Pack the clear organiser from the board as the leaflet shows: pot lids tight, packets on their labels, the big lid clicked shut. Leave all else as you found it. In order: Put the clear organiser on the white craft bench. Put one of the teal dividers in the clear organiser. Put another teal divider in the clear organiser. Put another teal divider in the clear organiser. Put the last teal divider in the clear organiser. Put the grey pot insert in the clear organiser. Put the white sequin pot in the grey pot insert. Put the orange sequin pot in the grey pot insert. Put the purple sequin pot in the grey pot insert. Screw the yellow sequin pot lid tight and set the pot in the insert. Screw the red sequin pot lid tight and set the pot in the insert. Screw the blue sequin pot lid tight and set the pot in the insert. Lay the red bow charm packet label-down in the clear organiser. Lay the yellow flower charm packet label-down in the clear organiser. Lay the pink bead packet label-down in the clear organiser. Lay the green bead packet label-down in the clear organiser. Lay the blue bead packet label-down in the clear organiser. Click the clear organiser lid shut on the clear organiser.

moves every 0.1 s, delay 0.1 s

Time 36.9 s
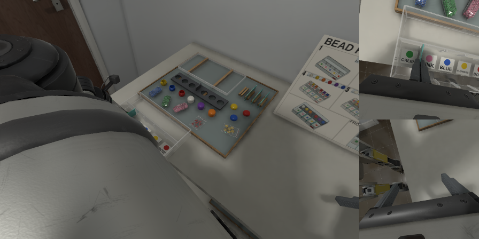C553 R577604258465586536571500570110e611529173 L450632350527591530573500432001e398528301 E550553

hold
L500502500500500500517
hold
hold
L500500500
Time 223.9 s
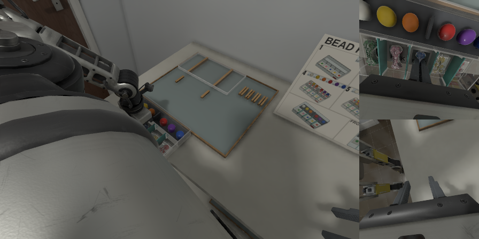C553 R576603258465586536571500570048e611527173 L465633336500600500573500431003e414529326 E550553

hold
hold
hold
hold
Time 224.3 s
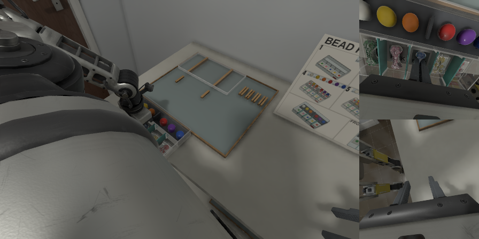C553 R576603258465586536571500570048e611527173 L465633336500600500573500431003e414529326 E550553

hold
hold
hold
hold
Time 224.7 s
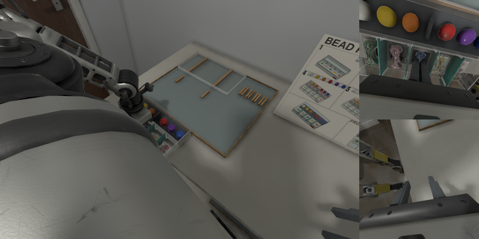C553 R576603258465586536571500570048e611527173 L465633336500600500573500431003e414529326 E550553

hold
hold
hold
hold
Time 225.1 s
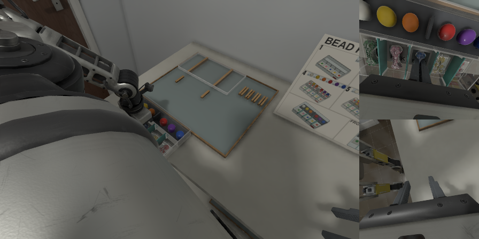C553 R576603258465586536571500570048e611527173 L465633336500600500573500431003e414529326 E550553

hold
hold
hold
hold
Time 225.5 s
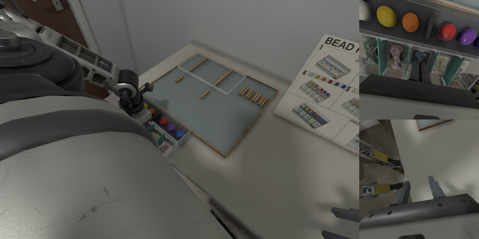C553 R576603258465586536571500570048e611527173 L465633336500600500573500431003e414529326 E550553

hold
hold
hold
hold
hold
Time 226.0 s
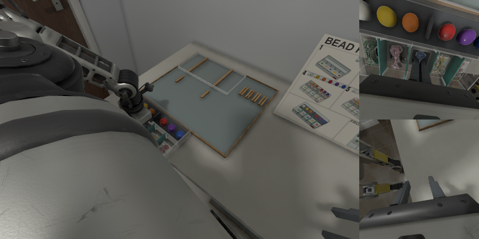C553 R576603258465586536571500570048e611527173 L465633336500600500573500431003e414529326 E550553

hold
hold
hold
hold
hold
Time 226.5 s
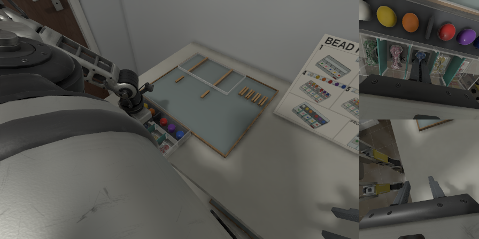C553 R576603258465586536571500570048e611527173 L465633336500600500573500431003e414529326 E550553

hold
hold
hold
hold
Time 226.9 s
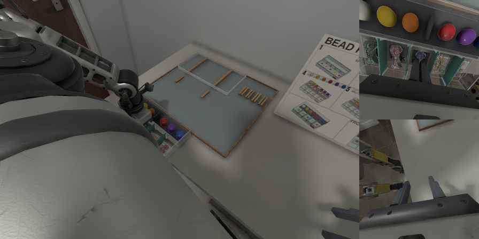C553 R576603258465586536571500570048e611527173 L465633336500600500573500431003e414529326 E550553

hold
hold
hold
hold
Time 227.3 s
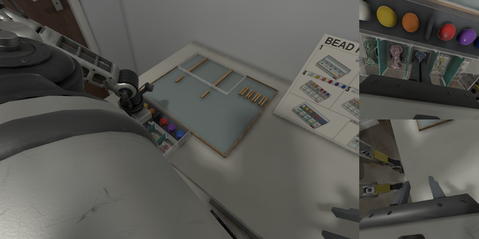C553 R576603258465586536571500570048e611527173 L465633336500600500573500431003e414529326 E550553

hold
hold
hold
hold
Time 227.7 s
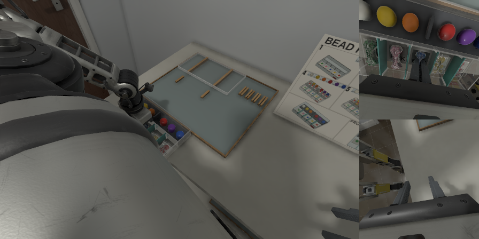C553 R576603258465586536571500570048e611527173 L465633336500600500573500431003e414529326 E550553

hold
hold
hold
hold
